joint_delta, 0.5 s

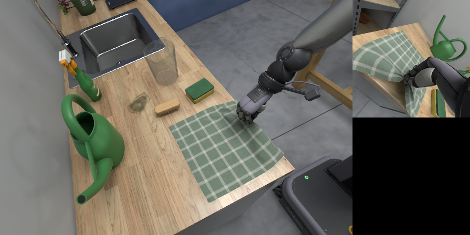R joints 161 15 -25 118 69 -14 -96, 465 -314 56, 0 0 -100, 100 1 0, 0, tips 11 31 106, 18 39 105, 3 39 105, -11 39 102. Torso joints 741. Camera 709 -98 543, -9 -57 -82, -90 40 -18

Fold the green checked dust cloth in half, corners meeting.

R462416468435461404612500t506540477i498480488m502490494r500500500
